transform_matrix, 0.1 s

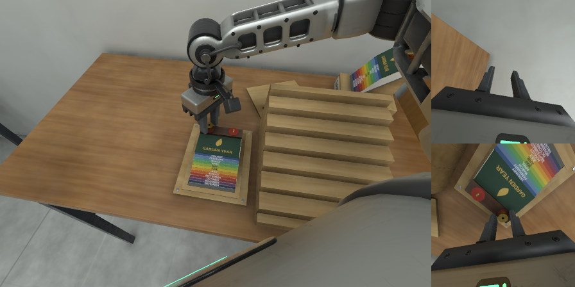R 418 -141 65, 0 0 -100, -41 91 0, 28. L 568 278 194, 96 -15 -23, 23 -4 97, 36. Base. Head -23 55. Camera 107 -28 450, 53 -22 -82, -39 -92 0
right matrix: -0.912 -0.411 0.000 0.418 -0.411 0.912 0.004 -0.141 -0.002 0.004 -1.000 0.065; gripper: 0.028
left matrix: 0.153 0.225 0.962 0.568 0.988 -0.038 -0.148 0.278 0.003 0.974 -0.229 0.194; gripper: 0.036
base: 0.000 0.000 0.000
head: -0.398 0.958

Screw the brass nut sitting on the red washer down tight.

right matrix: -0.911 -0.412 0.001 0.418 -0.412 0.911 0.004 -0.141 -0.002 0.004 -1.000 0.064; gripper: 0.014
left matrix: 0.153 0.225 0.962 0.568 0.988 -0.038 -0.148 0.278 0.003 0.974 -0.228 0.194
